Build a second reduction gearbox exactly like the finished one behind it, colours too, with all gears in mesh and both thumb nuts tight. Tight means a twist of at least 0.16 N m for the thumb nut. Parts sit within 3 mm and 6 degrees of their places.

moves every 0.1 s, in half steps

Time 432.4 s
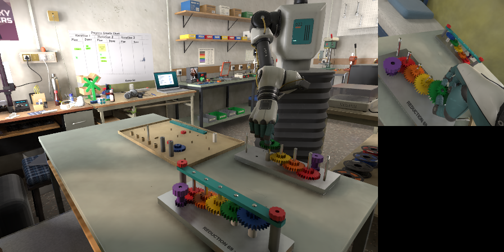C518 R560573414505600493452497412012t516527606i517565608m506544567r490542560l478540555e591543513

R503506501500502500500
R503502501
R503502503
R503502503
R502502504
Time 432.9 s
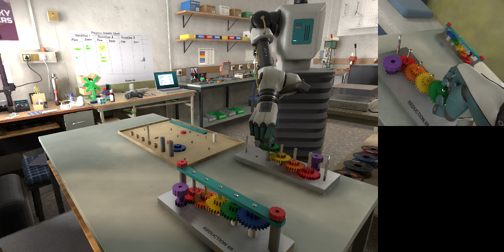C518 R560575414505600493451497413012t516527606i517565608m506544567r490542560l478540555e592544513

hold
hold
R503498501
hold
hold
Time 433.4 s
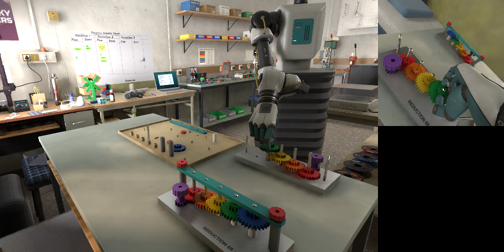C518 R560576414505600493451497413012t516527606i517565608m506544567r490542560l478540555e592544514

hold
hold
R500494500
hold
R499496498
R500498500
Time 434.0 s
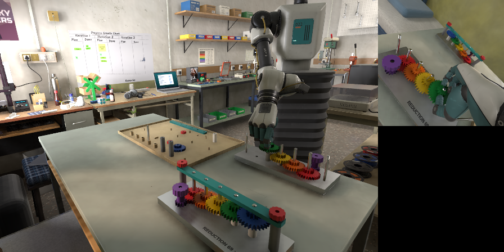C518 R560576413506600493451497413012t516527606i517565608m506544567r490542560l478540555e591544513

R500500500
R501502502
R503504501
R503502503
R503500503
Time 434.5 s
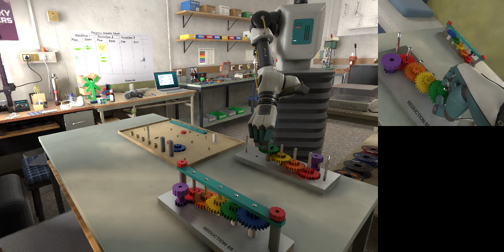C518 R559577413506600493451497413012t516527606i517565608m506544567r490542560l478540555e591544513

R503500501
R503502501
R501502502t501500500i501497498m500500501r500500501
R501504502
hold
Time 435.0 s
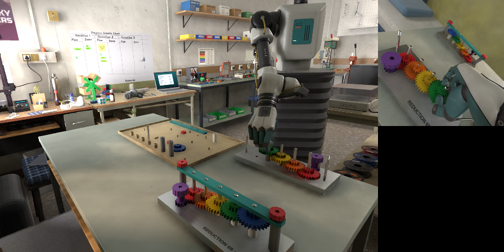C518 R559579413506600493451497413012t517527606i518564607m506544568r490542560l478540555e591544514

R503500501
hold
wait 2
Ri500499500
Ri500499500
Rt500498500i500502500
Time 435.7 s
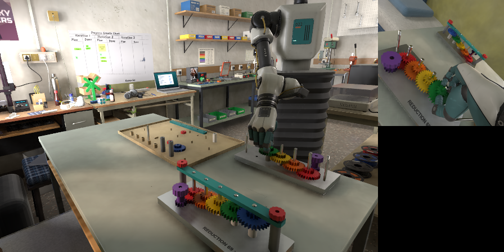C518 R559579413505600493451497413013t518527606i518564607m506544568r490542561l478540555e591544514

Rt500495500i500504499
Ri500505500
Rt499497500
hold
hold
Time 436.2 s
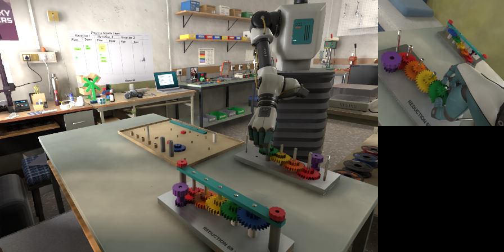C518 R559579413506600493451497413020t517522606i518570607m506544568r490542561l478540555e591544514

R501494502
R501488502
R501478502i499501500m500500501
R503464501t500501500m500500503r500500502l500500502
R503456503i499501500m500500505l501499503
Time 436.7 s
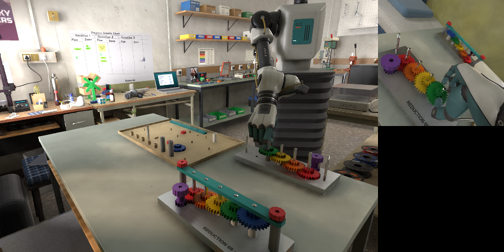C518 R559575413506600493451497413020t517522606i517570607m506544569r490542561l478540555e591544513

R503452503i500501500
R503458503i500501500m500500503r500500502l501499502
R503470501r500500502l500500502
R501482502m500500501
Rr500499501
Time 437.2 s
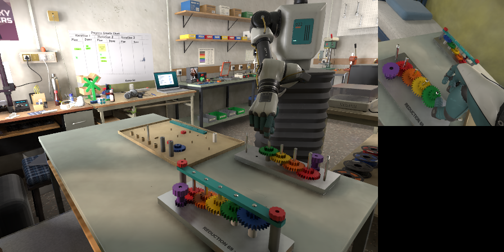C518 R560567414506600493451497413020t517523606i517571607m506544574r490542564l479539559e591542511

Rr500499501
R503498501
Rr500499501
R503496501t500505500i500495500
R498492505
R492488508t501504500
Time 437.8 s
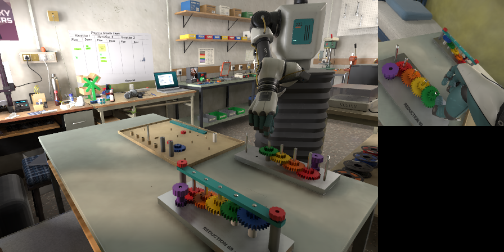C518 R559566414506600493451497413014t517527606i517567608m506544574r490540566l479539559e591542511

R479482513i501497500
R465478519t500501500i500498500
R449478528500506500500t500502500i500498500
R438482532502512499500t500499500i500498500
R428490536503516501500t500502499i501495499m500500497r500501498l500500498
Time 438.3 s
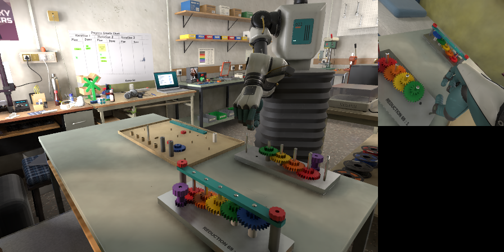C518 R547562420505600493447497416011t517528606i518564608m506544574r490540566l479539559e583544514

R418496538503520501500t501500500i500499500m500500501r500501500l500500501
R417500541503520501500t500503499i500498499m500500499r500500499l500500499
R419496540503520501500t500500501i499502501m500500502r500500501l500500501
R420494542503518501500
R419494544503518501500r500500501
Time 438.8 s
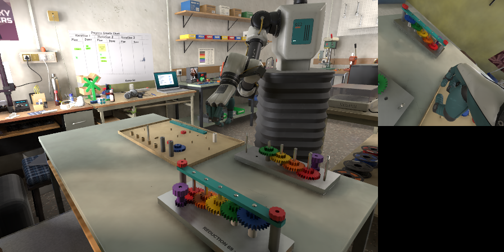C518 R525563430504600495433499426009t518530606i518564608m506544574r490541566l478539559e566544521

R420496546503520501500i500501500
R419496544503520501500
R415498546503520503500
R414498544503520503500
R416496543503520501500
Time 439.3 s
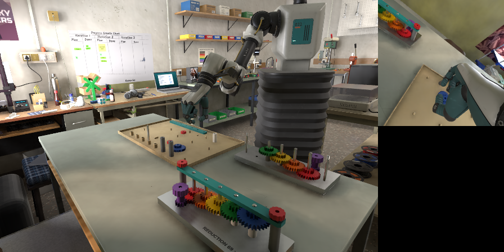C518 R503563441502600497421500439010t518529606i518565608m506544574r490540566l478539559e550540529

R417494541503520501500
R421492544503520501500
R424490546501518502500
R423492549501518502500
R421494545503520501500
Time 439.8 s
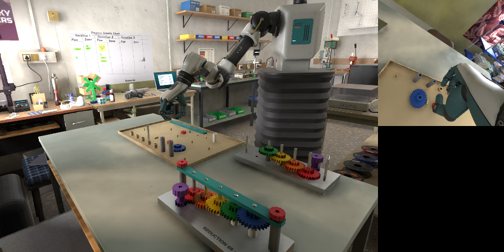C518 R482562453501600498412500453010t518529606i518565608m506544574r490540566l478539559e536533537

R416496543503520501500
R415496541503518503500
R421498539503514501500
R426500535501510502500
R442510528
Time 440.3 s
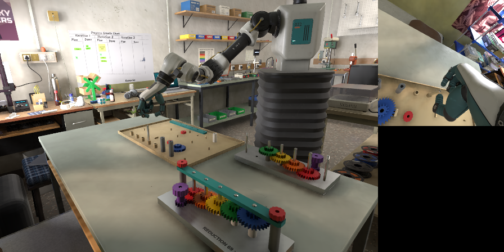C518 R461563463501600500406501465010t517529606i518565608m506544574r490540566l478539559e527525540

R461518520
R479518513
R490512508
R497506503
hold
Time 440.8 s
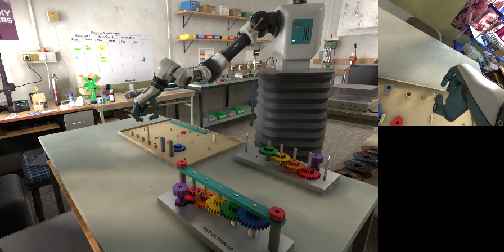C518 R456567465500600500406500465010t517529606i518565608m506544574r490540566l478539559e527525540

R503496501
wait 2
R503498501
R504502498
R506508498
R506514498
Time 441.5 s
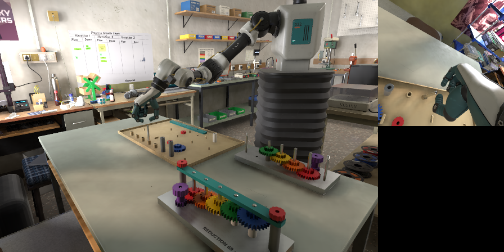C518 R457568465500600500406500465010t517529606i518565608m506544574r490540566l478539559e527525540

R504520498
R504522500
R503522501
R501518502
R503512501
